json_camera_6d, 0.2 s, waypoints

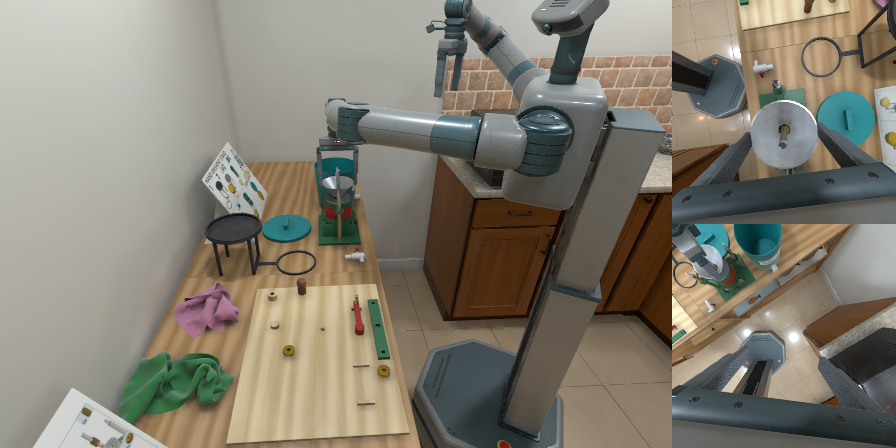R 395 -477 1304, 1 86 51, 63 -40 66, 128. L 7 -158 1362, 2 93 36, -100 3 -3, 116. Base. Camera 771, -1 -86 -51
{"right": {"position": [0.395, -0.477, 1.304], "rotation": [-0.776, -0.315, 0.547, 0.631, -0.403, 0.663], "gripper": 0.128}, "left": {"position": [0.007, -0.158, 1.362], "rotation": [0.041, 0.357, -0.933, -0.999, 0.032, -0.032], "gripper": 0.116}, "base": [0.000, 0.000, 0.000]}

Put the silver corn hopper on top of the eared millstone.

{"right": {"position": [0.395, -0.477, 1.304], "rotation": [-0.775, -0.315, 0.547, 0.631, -0.403, 0.663], "gripper": 0.128}, "left": {"position": [0.007, -0.157, 1.365], "rotation": [0.041, 0.356, -0.933, -0.999, 0.031, -0.032], "gripper": 0.106}, "base": [0.000, 0.000, 0.000]}
